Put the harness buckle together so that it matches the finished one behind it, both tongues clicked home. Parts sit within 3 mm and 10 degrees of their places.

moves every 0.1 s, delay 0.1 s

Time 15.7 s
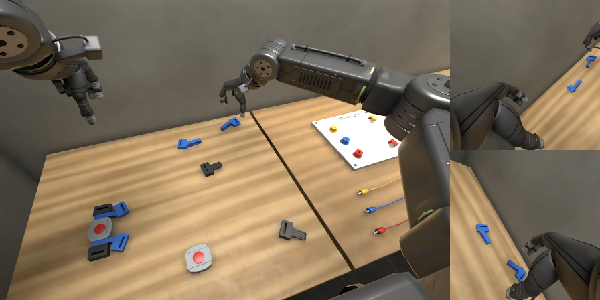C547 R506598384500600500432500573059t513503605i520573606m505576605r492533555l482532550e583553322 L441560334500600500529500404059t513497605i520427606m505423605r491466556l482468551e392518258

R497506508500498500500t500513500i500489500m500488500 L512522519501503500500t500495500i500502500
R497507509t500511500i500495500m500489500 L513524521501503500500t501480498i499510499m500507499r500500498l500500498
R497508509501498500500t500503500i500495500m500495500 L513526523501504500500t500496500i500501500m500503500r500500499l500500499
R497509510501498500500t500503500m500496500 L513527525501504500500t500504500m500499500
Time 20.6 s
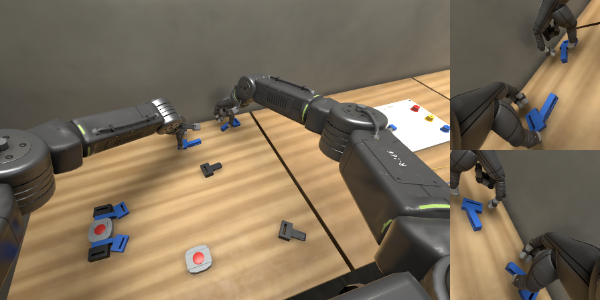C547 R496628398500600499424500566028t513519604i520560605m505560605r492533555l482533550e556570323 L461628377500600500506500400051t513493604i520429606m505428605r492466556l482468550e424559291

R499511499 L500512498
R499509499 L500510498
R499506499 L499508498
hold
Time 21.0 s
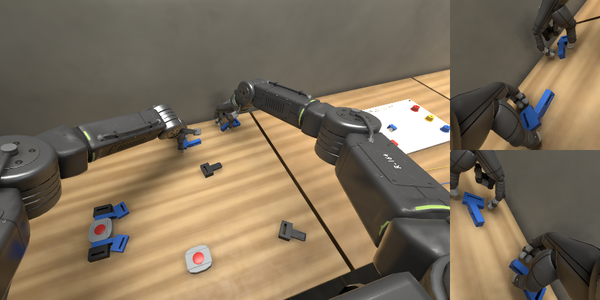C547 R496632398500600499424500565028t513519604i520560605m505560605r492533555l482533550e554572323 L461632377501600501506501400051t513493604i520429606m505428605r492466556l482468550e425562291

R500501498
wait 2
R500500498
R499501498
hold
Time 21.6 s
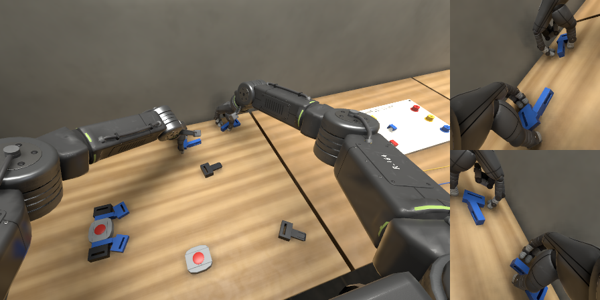C547 R496633398500600500424500566028t513519604i520560605m505560605r492533555l482533550e553573323 L461633377501600501506501400051t513493604i520429606m505428605r492466556l482468550e425563291

hold
hold
Rt500502500i500497500m500497500 Lt500496500i500502500m500503500
Rt500505500i500495500m500495500 Lt500494500i500504500m500505500
Ri500495500m500495500 Li500504500
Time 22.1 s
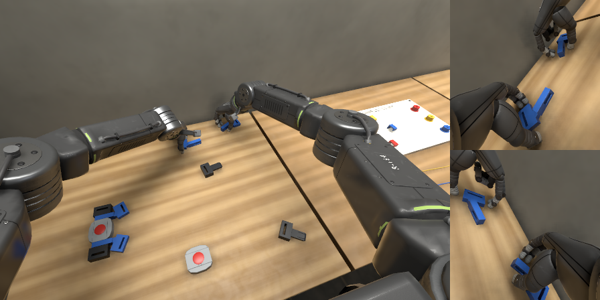C547 R496633398500600500424500566027t513519604i520559605m505559605r492533555l482533550e553573322 L461633376501600501506501400050t513492604i520429606m505429605r492466556l482468550e425563291

Rt500504500i500494500m500495500 Lt500495500i500504500m500505500
Rt500504500i500494500m500495500 Lt500496500i500505500m500505500
Ri500494500m500495500 Lt500496500i500505500
Rt500504500i500494500m500495500 Lt500496500i500506500m500504500
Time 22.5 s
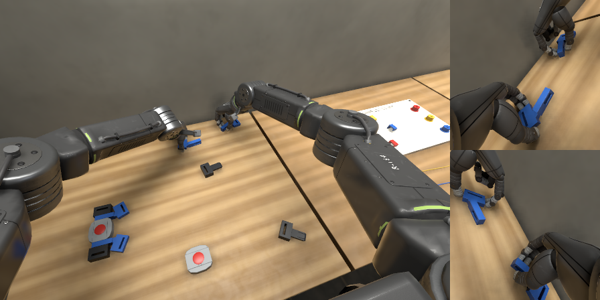C547 R496633398500600500424500566015t513525604i520552606m505553605r492533555l482533550e553573322 L461633376501600501506501400038t513485604i520435606m505435605r492466556l482468550e425563291

Rt500504500i500494500m500495500 Lt499500500i500501500m500499500
Rt500504500i500494500m500495500 Lt500492498i500504499m500503499r500500499l500500499
Rt500499500i500499499m500494500 Lt501483496i499508498m500507498r500500497l501500498
Rt500506498i499496498m500498498l500500499 Lt502477494i499511497m500511497
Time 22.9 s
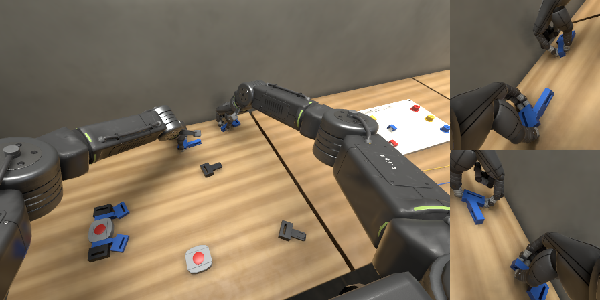C547 R496633398500600500424500566006t513527605i520546606m505547606r492533555l482533550e553573323 L461633376501600501506501400035t512485604i520437606m505436605r492466556l482468550e425563291

Rt501515495i498493497m500495497r500501498l500500498 Ll501500498
Rt502523491i497490496m499493495r500500497 Lt502478494i499512497m500511497r500500498l501500498
Rt503523491i497489495m499491495l501500498 Li499512498r500500498
Ri497488495r500500498l501501498 Lr500500498l500500498
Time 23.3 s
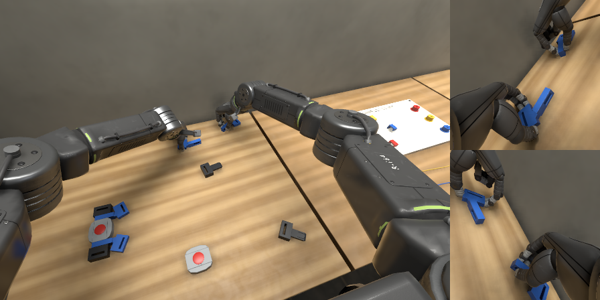C547 R496633398500600500424500566003t513529604i520545606m505546605r492534554l482533549e553573322 L461633377501600501506501400033t513483604i520438605m506438605r492466553l483467547e425563291

Rr500500498
Rr500500498l500500498 Lt503478494r500500498l500500498
R500499498r500500498l500500498
Lr500500498l500499498
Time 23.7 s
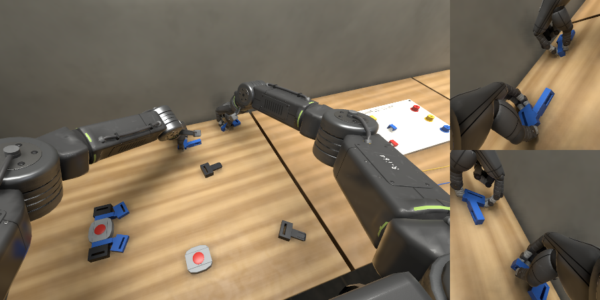C547 R496633398500600500424500566003t512530604i519545606m505546605r492534551l482534547e553573323 L461633377501600501506501400033t513483604i520438605m506438605r492467550l482467545e425563291

Rr500500498l500500498
hold
L500498498m499510497r500499499l500499499
R500497498r500501499l500501499 L500495498e502496502
R500494497e500496502 L500491498
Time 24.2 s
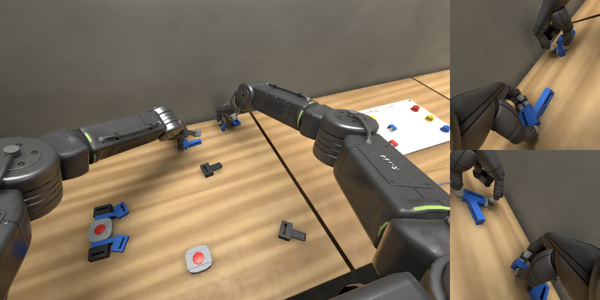C547 R496633398500600500424500566003t512530604i519545606m505546605r492533549l482534544e553573323 L461633376501600501506501400033t513483604i520438605m506438605r492466548l482466543e425563291

R500491497 L500486498
R500489498 L499482497r500499499l500499500
R500488498r500501499 L500479496500501500500
R500487497 L500479495500502500500
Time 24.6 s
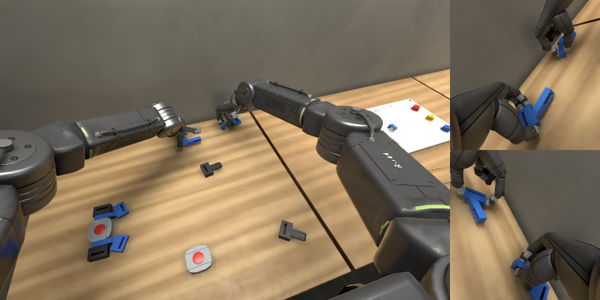C547 R500630401500600500424500565002t512530604i519545606m505546605r492534548l482535543e559570326 L465629379500600501506501400033t513483604i520438605m505438605r492465548l482465543e429559294

R500486496 L500479494500503500500
R501485496 L500480493500505500500
R501483495 L501484491500508500500
R502483494 L501487489500510500500
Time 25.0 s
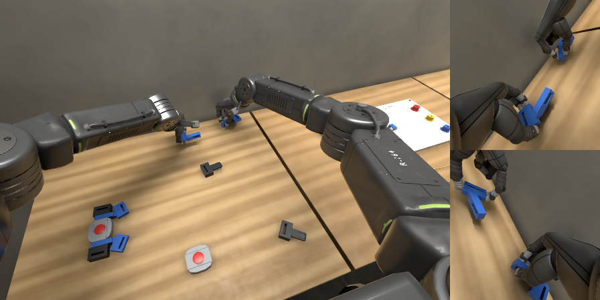C547 R496627397500600500424500566002t512530604i519545606m505546605r492535547l482535543e556569323 L461623375500600501503501400033t513483604i520438605m505438605r492465547l482465543e421556291

R503483492499501501500 L501490487500513500500
R505484491499502501500 L502492485499514500500
R507484489499503502500 L502493484499515500500
R508485487498503502500 L503493484500516500500e486495495
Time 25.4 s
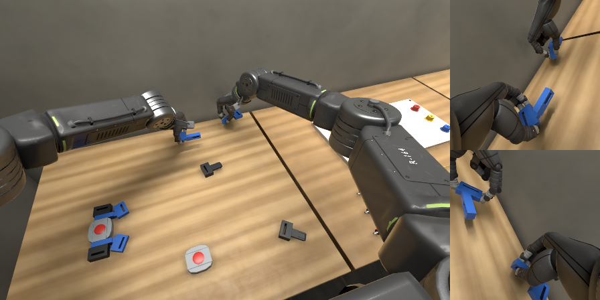C547 R497622396499600499425500566002t512530604i519545606m505546605r492535547l482535543e560567323 L462620372500600501491501400033t513483604i520438605m505438605r492465547l482465543e417553289

R510486485498503502500 L503492484500517500500
R511487483497503503500 L502492483500518500500
R511487482497504503500 L503491482499518500500
R512487481497504503500e522492494 L502491481499518499500
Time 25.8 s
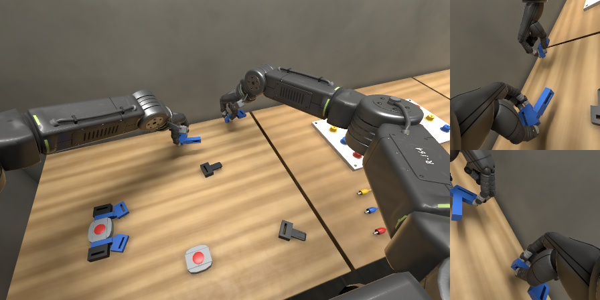C547 R504617395497600498427499568002t512530604i519545606m505546605r492535547l482535543e572564325 L467617370500600501473501404033t513483604i520438605m505438605r492465547l482465543e416550289

R512486481497504503500 L503491481500519499500
R512486481496504503500 L503491481500519499500
R512485481496504503500 L503491481500520500500
R512486481496504503500 L503491481500520500500
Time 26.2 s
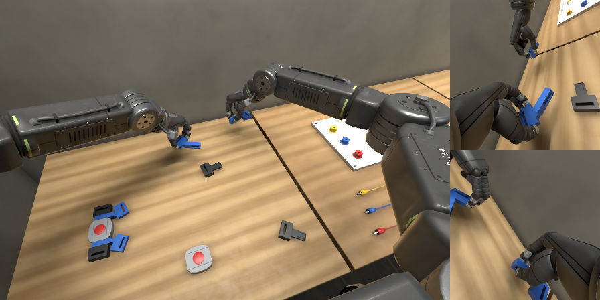C547 R504614386493600495431499572002t512530604i519545606m505546605r492535547l482535543e575563319 L464615362500600500454500411033t513483604i520438605m505438605r492465547l482465543e407551284

R513486480497505504500 L503491481500520500500
R514486480496505504500t502520492r499501500 L503493480499520500500
R514486479496505504500 L504495479499520500500
R514487479496504504500 L505497479500520500500e493506496
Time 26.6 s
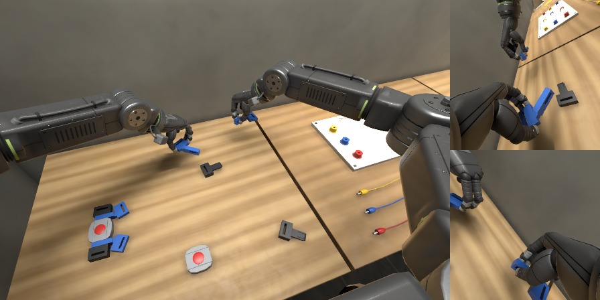C547 R508610381489599492435499576002t512530604i519545606m505546605r492535547l482535543e583561316 L465613356500600500436500423033t513483604i520438605m505438605r492465547l482465543e403552282

R513489478496504505500e521495487 L507499479500519499500
R513490478496504506500 L507500479500519499500
R512491478495505507500 L507500479500519500500
R512493477495505507500 L507500479500519500500
